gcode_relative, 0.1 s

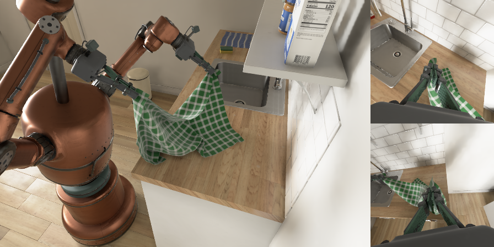R 524 -81 1288, 76 17 -63, 22 -98 0, 2. L 693 292 1201, 68 24 -69, 33 -94 0, 2. Camera 895 -621 1721, -25 70 -67, 95 33 -1

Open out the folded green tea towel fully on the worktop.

T1 G91 G1 X-3.1 Y1.2 Z8.5 A0.2 B-0.6 C1.5 S0.0
T2 G91 G1 X-13.8 Y12.6 Z15.3 A0.8 B-1.8 C0.3 S4.3
